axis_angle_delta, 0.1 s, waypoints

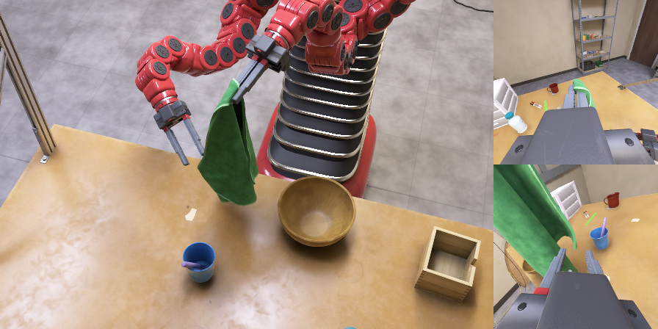R 713 -217 209, 65 68 -35, 51 -73 -46, 39. L 737 -96 486, 91 -33 -26, -34 -94 0, 3. Camera 1541 177 1409, -56 -17 -81, -29 96 0

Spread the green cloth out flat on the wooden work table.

right position: 1.5 1.7 -0.9
left position: 0.0 0.0 0.0; rotation: -0.41 -0.20 -0.89 0.1; gripper: 0.0
